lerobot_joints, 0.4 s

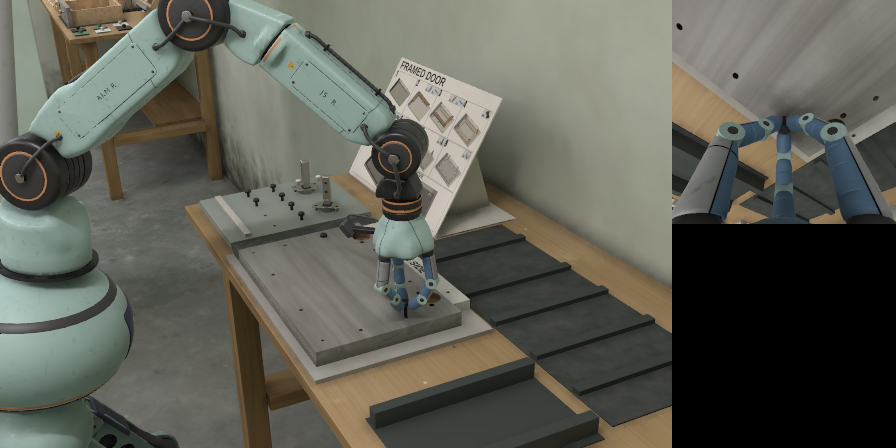R joints 35 38 86 6 49 -54, 445 -332 50, 0 -1 -100, 97 26 0, 9, tips 0 -12 146, 11 6 146, -11 6 146. Torso joints 255. Base. Camera -71 -1340 699, 34 84 -41, 92 -40 -5
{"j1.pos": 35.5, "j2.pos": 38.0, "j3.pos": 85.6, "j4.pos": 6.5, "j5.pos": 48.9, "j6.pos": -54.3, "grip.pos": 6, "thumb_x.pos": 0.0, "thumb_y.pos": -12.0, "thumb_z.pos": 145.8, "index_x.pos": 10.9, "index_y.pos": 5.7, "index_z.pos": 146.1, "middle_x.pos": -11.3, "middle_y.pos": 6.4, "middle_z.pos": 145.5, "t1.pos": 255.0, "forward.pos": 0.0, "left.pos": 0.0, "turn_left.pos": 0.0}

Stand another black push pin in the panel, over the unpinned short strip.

{"j1.pos": 35.4, "j2.pos": 38.4, "j3.pos": 85.6, "j4.pos": 6.5, "j5.pos": 48.5, "j6.pos": -54.3, "grip.pos": 0, "thumb_x.pos": 0.0, "thumb_y.pos": -5.3, "thumb_z.pos": 142.4, "index_x.pos": 1.0, "index_y.pos": 1.0, "index_z.pos": 140.8, "middle_x.pos": -2.5, "middle_y.pos": 1.1, "middle_z.pos": 140.7, "t1.pos": 255.0, "forward.pos": 0.0, "left.pos": -0.1, "turn_left.pos": 0.0}
